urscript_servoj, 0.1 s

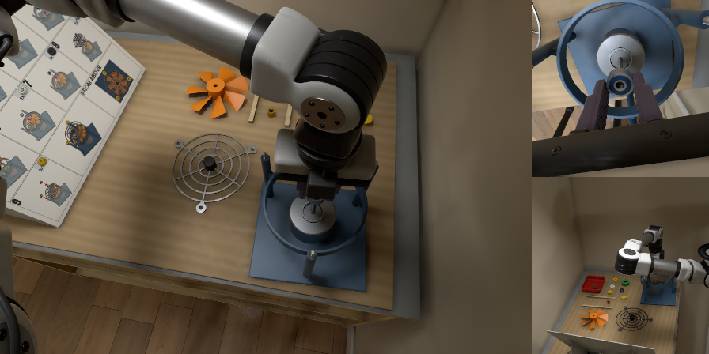R joints -12 105 91 129 78 80 -109, 467 -297 166, 0 0 -100, -11 -99 0, 29. Torso joints 669. Base. Camera 274 -255 605, 44 7 -90, 2 -100 -6
servoj([-0.2130, 1.8404, 1.5834, 2.2444, 1.3655, 1.3987, -1.9025])
rq_move(189)
set_torso([0.669])
set_base([0.000, 0.000, 0.0000])

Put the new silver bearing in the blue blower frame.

servoj([-0.2079, 1.8300, 1.6085, 2.2468, 1.3891, 1.3854, -1.9078])
rq_move(253)
set_base([0.000, 0.000, 0.0001])
